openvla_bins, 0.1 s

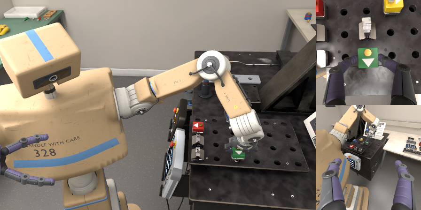R -279 132 668, 87 2 50, 38 61 -70, 126, tips 0 -74 146, 0 74 147. L 322 184 1071, 10 45 89, 99 4 -13, 42, tips 0 29 146, 0 -30 147. Base. Camera 1827, -5 -78 -62

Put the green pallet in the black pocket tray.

128 128 128 128 128 128 255 128 128 128 128 128 128 128 132 131 128 128 128 54 128 128 128 128 128 128 128 128 128
